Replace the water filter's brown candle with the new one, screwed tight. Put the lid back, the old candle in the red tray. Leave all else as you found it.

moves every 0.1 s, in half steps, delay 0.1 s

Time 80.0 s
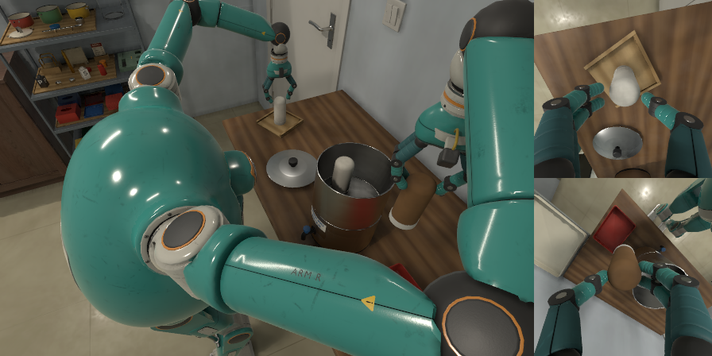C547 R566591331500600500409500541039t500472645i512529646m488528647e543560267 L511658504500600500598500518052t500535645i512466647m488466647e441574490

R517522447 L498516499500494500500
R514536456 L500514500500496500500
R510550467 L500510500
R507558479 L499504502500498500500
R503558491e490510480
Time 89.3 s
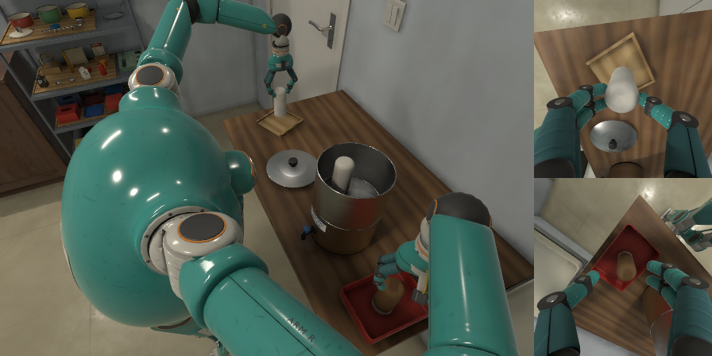C547 R567643310500600500409500541066t500458645i512541647m488541647e532575245 L512648504500600500597500522039t500528645i512471646m488472646e440572490

L506432483500498500500
L511430470500496500500
L516434455500494500500e509474493
L520440445499494502500
L517444440500496500500
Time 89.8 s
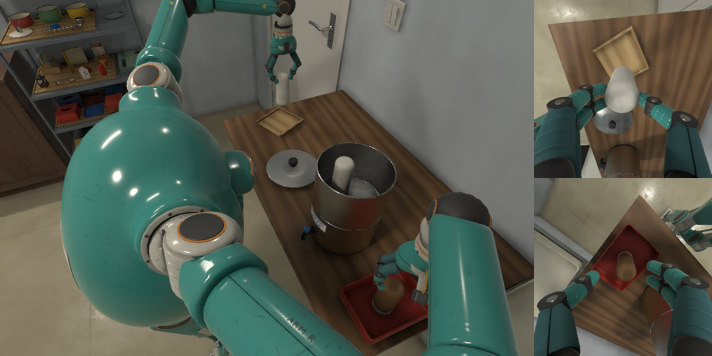C547 R567643310500600500409500541066t500458645i512541647m488541647e532575245 L514632496500600500597500526039t500528645i512471646m488472646e440568488

L516448438500496500500
L517450436500494500500
L521452435500494500500
L523452436499494502500
L521452437497494501500e528474487
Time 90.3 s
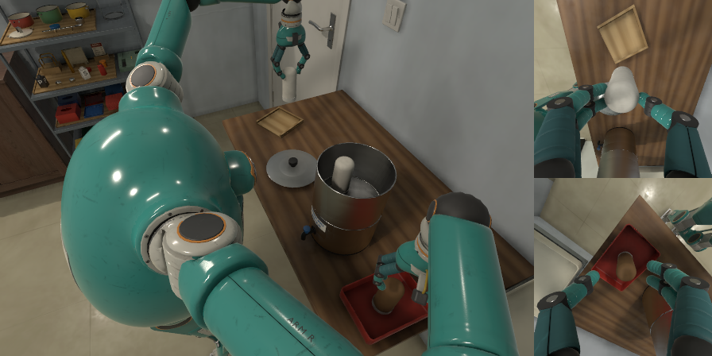C547 R567643310500600500409500541066t500458645i512541647m488541647e532575245 L520617477500600501595500531039t500528645i512471646m488472646e446561485

L519454435498496499500e530472483
L522454433500496500500e532472482
L523454436500494500500e537474479
L522452438500494500500e535474479
L521452437500494500500e537476475
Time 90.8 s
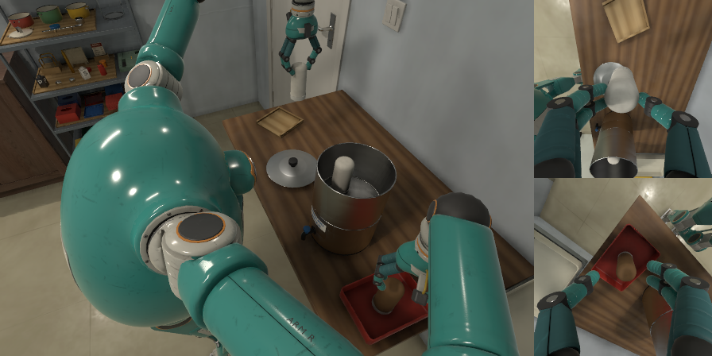C547 R567643310500600500409500541066t500458645i512541647m488541647e532575245 L525605461500600500594500535039t500528645i512471646m488472646e453555481

L521454435e537474473
L521460431500496500500e539472469
L522464427500494500500e538472467
L525474424498494499500e543476464
L528482423498494499500e543480463
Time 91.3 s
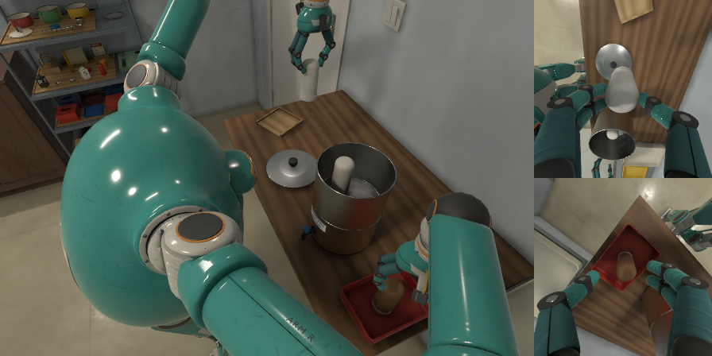C547 R567643310500600500409500541066t500458645i512541647m488541647e532574245 L532594440500600500591500540039t500528645i512471646m488472646e465547471

L526490422500494500500e544482461
L524492422500496500500e545486459
L524496422500496500500e544486456
L525498424500494500500e540486455
L525498424498494499500e539488452
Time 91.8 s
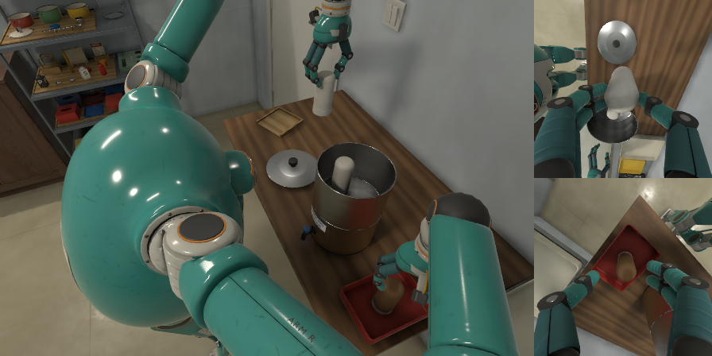C547 R567643310500600500409500541066t500458645i512541647m488541647e532575245 L539592420500600501590500545039t500528645i512471646m488472646e475544462

L525500424498494499500
L523500423501496498500
L523502423501496498500
L526500422500494500500
L527498418500494500500
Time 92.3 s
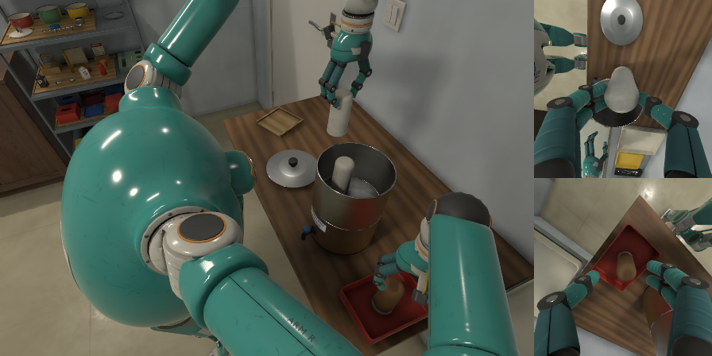C547 R567643310500600500409500541066t500458645i512541647m488541647e532575245 L545593399500600500587500549039t500528645i512471646m488472646e486541447

L527498418498494499500
L526500422498496499500
L523502432500496500500
L520502439501496498500
L517500447499496497500
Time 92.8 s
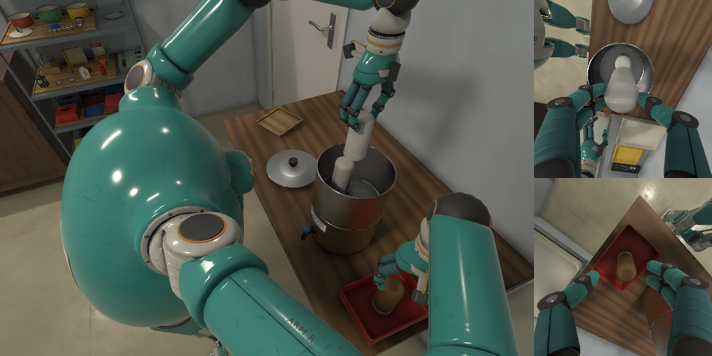C547 R567643310500600500409500541066t500458645i512541647m488541647e532575245 L553593377500600501584500554039t500528645i512471646m488472646e497543425

L514500454498496499500
L513500464
L512500472500498500500
L510498478
L506500483
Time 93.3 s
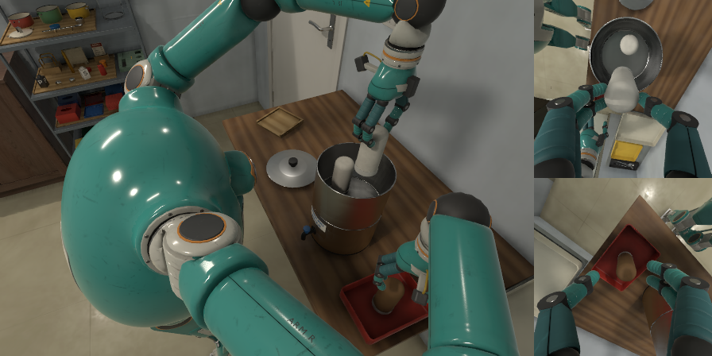C547 R567643310500600500409500541066t500458645i512541647m488541647e532575245 L557593367500600500583500556039t500528645i512471646m488472646e500545415

L503500491
hold
hold
L499502502
L499508502
